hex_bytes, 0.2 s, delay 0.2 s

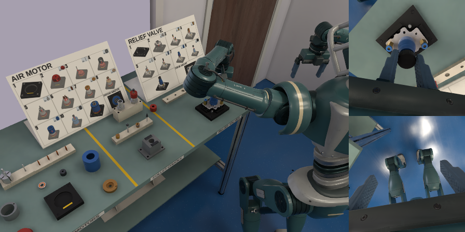R 622 738 1052, 0 100 0, 99 0 11, 110. L 225 804 998, 0 100 -1, -98 0 20, 29. Base. Camera 920, 4 70 72, 100 -5 0

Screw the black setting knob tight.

8008008008008008000007FF7FF8017FB7F5CE6C7F800800800
